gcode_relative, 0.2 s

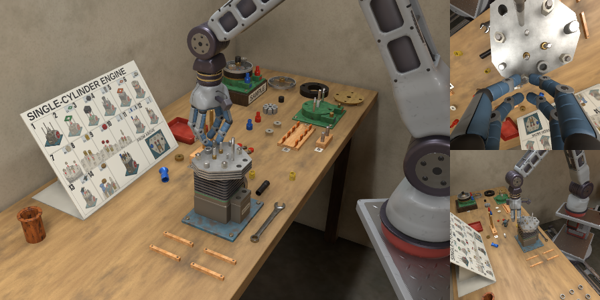R 735 -258 187, 1 1 -100, 87 49 1, 10, tips 18 -13 147, 18 13 147, -18 9 147, -18 -10 147. Base. Camera 755 753 761, -5 -85 -52, -100 6 0

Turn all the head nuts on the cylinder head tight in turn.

G91 G1 X0.0 Y0.0 Z0.0 A0.0 B0.0 C0.0 S12.8
M100 (thumb) 0.0 -2.2 0.1
M100 (index) 0.0 2.7 0.2
M100 (middle) 0.0 -2.7 0.0
M100 (ring) 0.0 2.7 0.0
